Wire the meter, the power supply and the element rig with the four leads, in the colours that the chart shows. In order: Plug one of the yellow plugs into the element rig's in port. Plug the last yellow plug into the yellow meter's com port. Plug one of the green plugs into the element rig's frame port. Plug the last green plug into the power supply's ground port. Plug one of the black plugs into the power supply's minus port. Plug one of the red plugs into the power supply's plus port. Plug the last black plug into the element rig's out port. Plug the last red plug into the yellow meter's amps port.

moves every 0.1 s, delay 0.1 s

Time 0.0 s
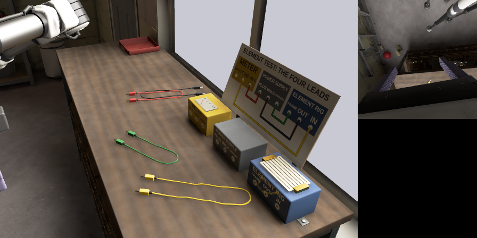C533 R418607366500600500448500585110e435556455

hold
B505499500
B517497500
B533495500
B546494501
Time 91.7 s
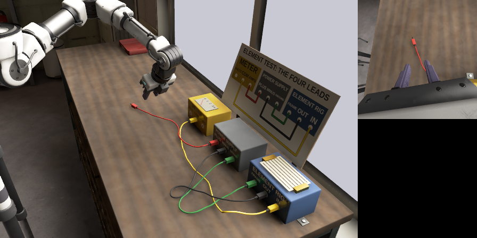C533 R476645512465582545578500562036e429565533

R472526537
R479525528500499500500
R487518516
R493511508
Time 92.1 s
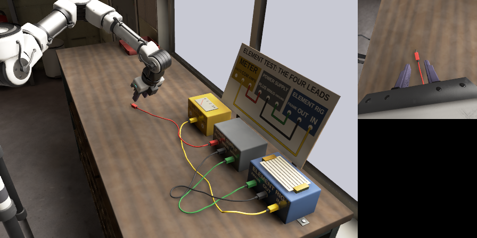C533 R465656526461582542574500568036e417569541

R498505503
hold
hold
hold
R497506504500499500500
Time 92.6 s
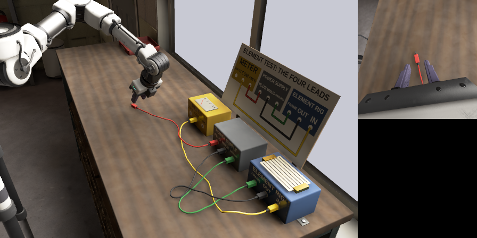C533 R464658528461582542574500567036e415571542

R493514508500497500500
R491518510e494506504
R491518509
R493514507500499500500
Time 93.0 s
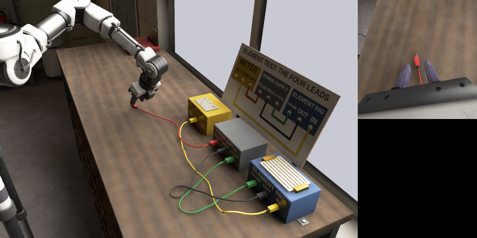C533 R461662530460582541572500569036e414573543

R496509504
R498506503
R499504502
hold
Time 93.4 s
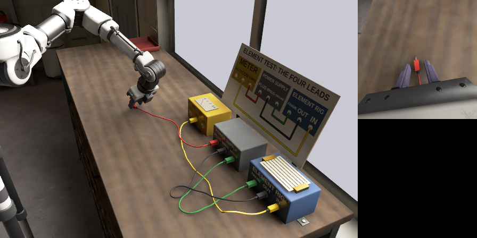C533 R459667533460582541571500570036e412575544

hold
R500500500500500500464
hold
hold
hold
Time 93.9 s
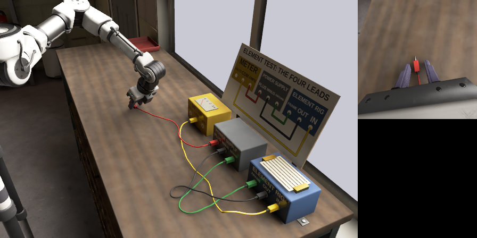C533 R459668533460582541571500570034e412575544

hold
hold
R500499500
R500495500
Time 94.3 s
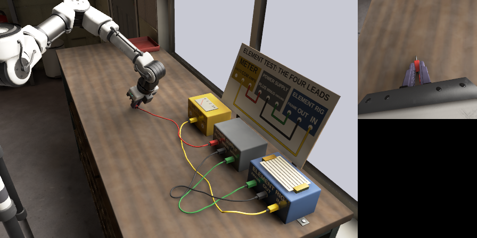C533 R459668533460582541571500570012e412575544

R500490500
R500482501
R500477501
R500475501e494482497
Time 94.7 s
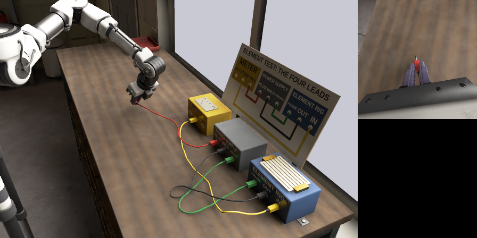C533 R459662533460582541571500570012e411573544

R499478500
R500486500
hold
hold
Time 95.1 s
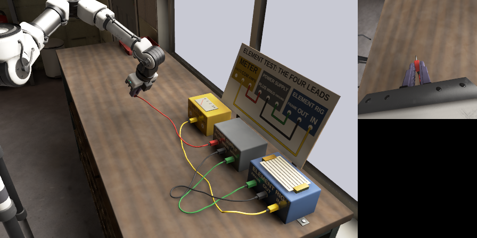C533 R459654533460582541571500570012e409567543

hold
R499490492
R499481482500502500500
R500481466500508500500
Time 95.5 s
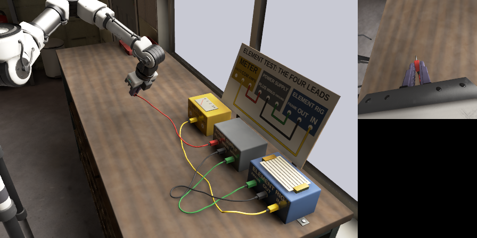C533 R459651531460582541572500570012e409566543

R501486453500516500500e516487490
R505491447500526500500e524488486
R509494446500534500500e528493485
R515497448500538500500e531496483
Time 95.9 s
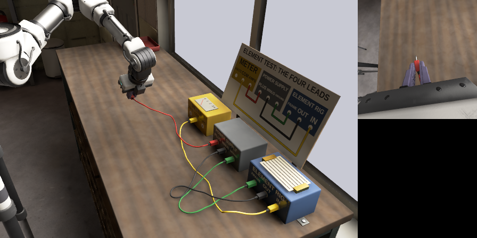C533 R460646514471582549586500551012e415561539

R521500452500540500500e532497481
R527503455500541500500e529500484
R531506458499542500500e524512490
R536508465499542500500e517520496
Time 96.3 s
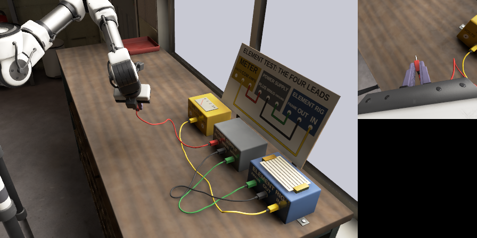C533 R469646493503581558600500494012e428560531

R542510472500541500500
R547515480500540500500
R550519487499539500500
R553521495499536499500e494509508
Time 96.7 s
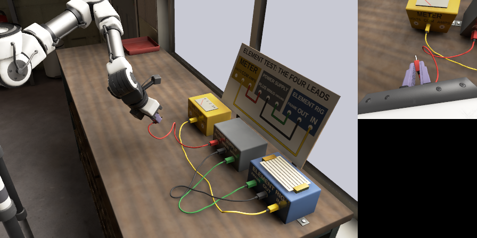C533 R489652479538582543573501432012e434566530

R554520501499532499500
R548516506499520499500
R537512510499509500500
R526507510
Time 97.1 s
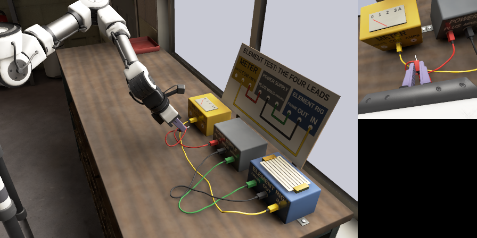C533 R508659479551582525544500410012e434570532

R516504509
R509501506
R506500504
hold
